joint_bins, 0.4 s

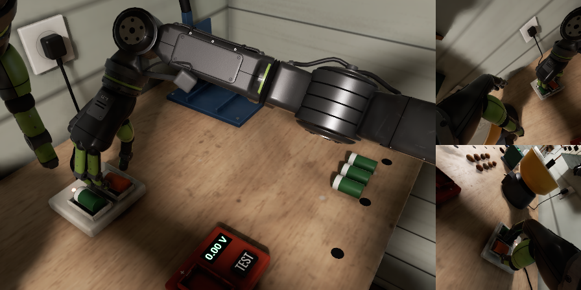R joints 80 15 -51 41 88 -87 -70, 634 -106 939, 10 0 -99, 0 100 0, 30, tips 15 25 124, 23 70 125, 7 69 125, -10 41 61, -22 40 55. L joints 109 16 -79 77 72 -92 60, 568 27 1128, 0 0 -100, -100 0 0, 96, tips 15 12 123, 21 -106 124, 4 -106 125, -13 -107 122, -28 -104 102. Torso joints 358. Camera 235 132 1337, 47 -62 -63, -81 -59 -3

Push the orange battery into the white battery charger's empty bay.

133 130 130 122 129 122 123 82 128 128 128 128 128 128 128 129 128 128 128 130 128 128 130 128 128 128 128 128 128 128 255 128 128 128 128 128 128 128 128 128 128 128 128 128 128 128 128
